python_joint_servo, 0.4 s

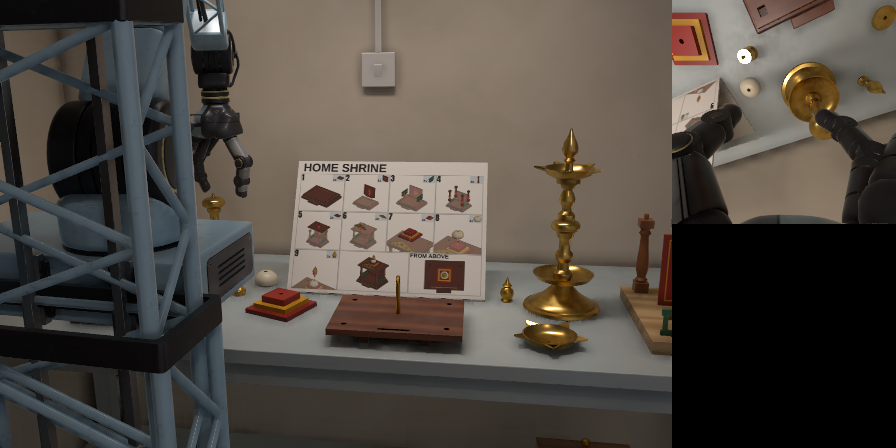R joints -9 33 8 100 -6 47 -50, 712 175 228, 0 0 -100, 36 93 0, 85, tips 0 -61 176, 30 125 157, 0 47 178, -30 124 157. Torso joints 555. Camera -702 -481 521, 93 26 -25, 26 -96 -2
arm.servo_j([-0.160, 0.581, 0.135, 1.749, -0.097, 0.813, -0.866])
arm.gripper.move(0.085)
arm.move_thumb(0.000, -0.061, 0.176)
arm.move_index(0.030, 0.125, 0.157)
arm.move_middle(0.000, 0.047, 0.178)
arm.move_ring(-0.030, 0.124, 0.157)
torso.move(0.555)

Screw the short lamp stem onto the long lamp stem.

arm.servo_j([-0.083, 0.552, 0.199, 1.842, -0.152, 0.761, -1.111])
arm.gripper.move(0.064)
arm.move_thumb(0.000, -0.047, 0.176)
arm.move_middle(0.000, 0.040, 0.178)
arm.move_ring(-0.030, 0.125, 0.157)
